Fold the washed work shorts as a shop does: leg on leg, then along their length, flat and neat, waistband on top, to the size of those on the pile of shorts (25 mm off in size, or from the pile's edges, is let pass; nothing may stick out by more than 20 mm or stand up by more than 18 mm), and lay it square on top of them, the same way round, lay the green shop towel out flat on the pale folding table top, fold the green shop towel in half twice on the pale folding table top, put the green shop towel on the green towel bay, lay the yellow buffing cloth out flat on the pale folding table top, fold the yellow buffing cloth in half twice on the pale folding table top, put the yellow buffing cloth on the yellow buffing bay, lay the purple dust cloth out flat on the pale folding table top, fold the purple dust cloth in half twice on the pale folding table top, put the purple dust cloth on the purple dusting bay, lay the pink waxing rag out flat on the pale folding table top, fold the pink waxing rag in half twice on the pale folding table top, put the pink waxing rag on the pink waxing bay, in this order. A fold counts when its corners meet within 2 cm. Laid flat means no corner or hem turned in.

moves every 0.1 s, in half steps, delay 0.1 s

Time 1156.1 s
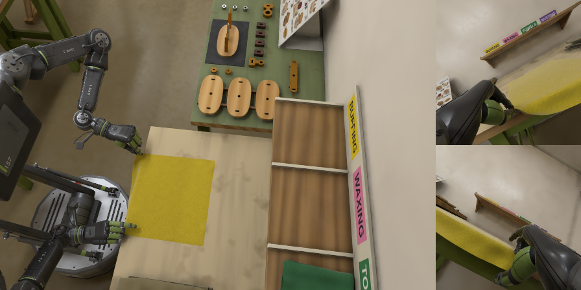C562 R419788318585552512553415495053t515500624i515593625m506543574r491540566l479539559e358744250 L421779387551582474417555509000t515461625i518449625m507455563r490457556l478458551e381729474

R514490500
R508486499
R500482498m500500502
R492482499m500500501
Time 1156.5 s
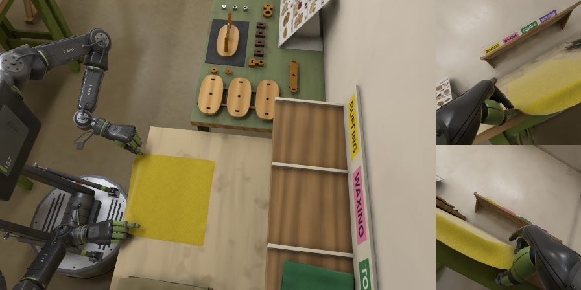C562 R422786318585552512553415495053t515500624i515593625m506543574r491540566l479539559e359743250 L421779387551582474417555509000t515461625i518449625m507455563r490457556l478458551e381729474

R488484498
R486486500
R484488502
R484484502
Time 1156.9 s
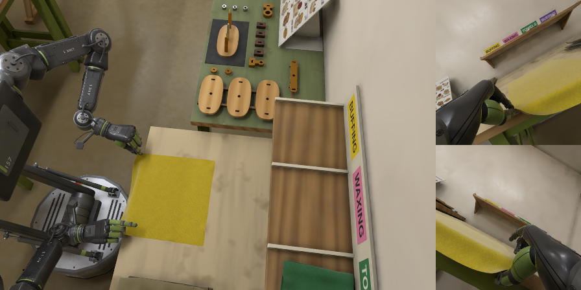C562 R420783318585552512553415495053t515500624i515593625m506543575r491540566l479539559e358742248 L421779387551582474417555509000t515461625i518449625m507455563r490457556l478458551e381729474

R486480500
R488478500
R490480501e503490494
R492482501
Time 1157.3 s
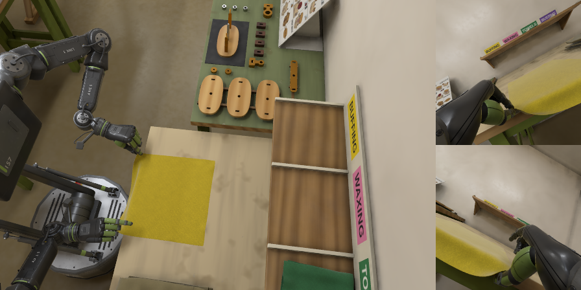C562 R417779318585552512553415495053t515500624i515593625m506543575r491540566l479539559e357741246 L421779387551582474417555509000t515461625i518449625m507455563r490457556l478458551e381729474

R494486501
R496492499
hold
hold
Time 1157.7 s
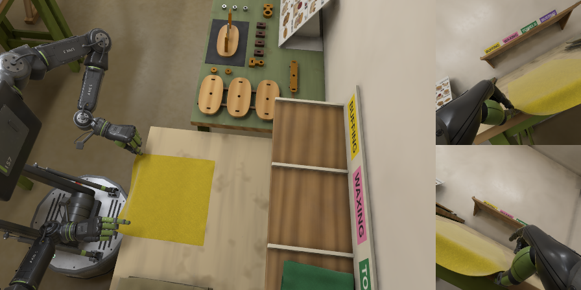C562 R416777318585552512553415495053t515500624i515593625m506543575r491540566l479539559e357740246 L421779387551582474417555509000t515461625i518449625m507455563r490457556l478458551e381729474

R498500500t500505500i500493500
R498502500500500502500t500511500i500486500
R496506501t500511500i500487500
R494508501501500504500t500511500i500487500
R492512499t500510500i500488500
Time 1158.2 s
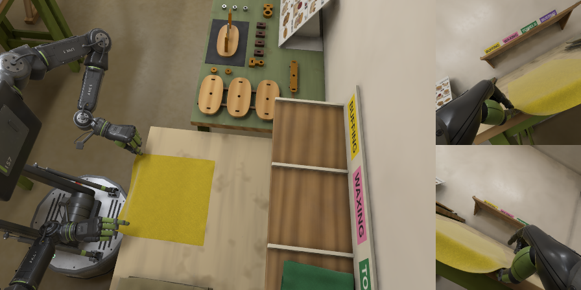C562 R416778319584553512554416495036t515510625i515580625m506543575r491540566l479539559e357740246 L421779387551582474417555509000t515461625i518449625m507455563r490457556l478458551e381729474

R492510499501500504500t500510500i500495500
R494508499t500509500i500495500
R496504499500498502500t500500499i500497500m500500499r500500499
R498502500500498502500t500503499i501491499m500500497r500500497l500501498
